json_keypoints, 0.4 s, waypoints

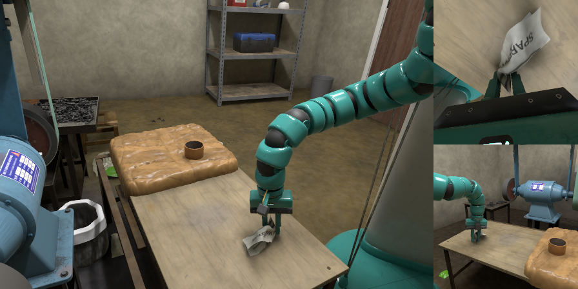R 220 -432 22, -4 15 -99, 26 -95 -16, 22. Camera 852 -350 598, -82 -35 -46, -41 91 5
{"arm": {"points": [224.8, -450.3, 140.5, 214.6, -412.1, 25.3, 225.5, -451.9, 18.7]}}

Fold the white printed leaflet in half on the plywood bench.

{"arm": {"points": [224.7, -449.1, 140.0, 215.1, -415.0, 24.1, 224.0, -447.2, 18.8]}}
